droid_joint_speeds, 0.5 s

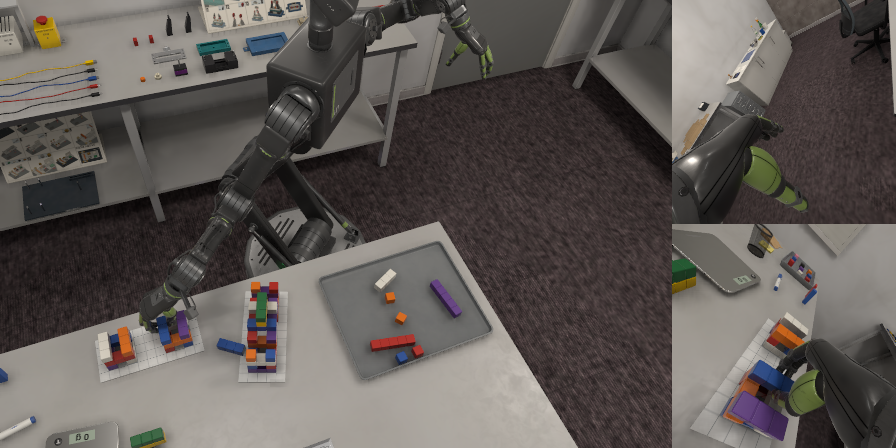R joints -22 18 87 93 -6 -85 52, -89 -704 76, 0 -1 -100, -71 -71 1, 20, tips 15 29 124, 24 64 126, 6 64 125, -10 42 56, -22 42 51. L joints 20 72 12 134 73 -98 38, 367 344 367, 0 0 -100, -100 0 0, 96, tips 15 12 123, 21 -106 124, 4 -106 125, -13 -107 122, -28 -104 102. Torso joints 445. Base. Camera 542 -1142 1469, -21 55 -81, 90 42 6

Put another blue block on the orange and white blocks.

[0.00, 0.00, 0.00, 0.00, 0.00, 0.00, 0.00, 0.65, -0.002, -0.031, 0.005, 0.000, 0.023, 0.002, 0.000, 0.023, 0.003, 0.000, -0.002, 0.009, 0.001, -0.002, 0.010, 0.00, 0.00, 0.00, 0.00, 0.00, 0.00, 0.00, 0.00, 0.000, 0.000, 0.000, 0.000, 0.000, 0.000, 0.000, 0.000, 0.000, 0.000, 0.000, 0.000, 0.000, 0.000, 0.000, 0.000, 0.000, 0.000, 0.000]
